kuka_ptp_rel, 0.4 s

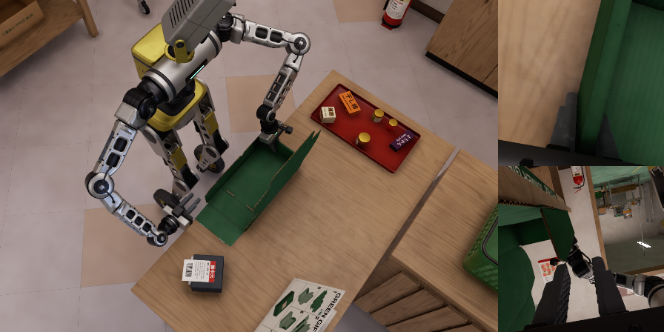R joints 14 69 -55 77 -18 80 48, 303 -283 874, 0 99 -14, -100 0 -2, 24. L joints 80 33 -119 110 -135 62 96, 418 120 825, 36 -1 -93, -1 -100 0, 10. Torso joints 460. Base. Camera 787 -716 2448, -23 38 -90, 81 59 5

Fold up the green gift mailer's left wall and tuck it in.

R: PTP_REL {A1 -0.01, A2 0.03, A3 0.01, A4 0.05, A5 0.01, A6 -0.02, A7 0.01}
L: PTP_REL {A1 0.16, A2 0.07, A3 -0.32, A4 0.16, A5 -0.38, A6 -0.29, A7 0.43}
L: GRIP(24.8)
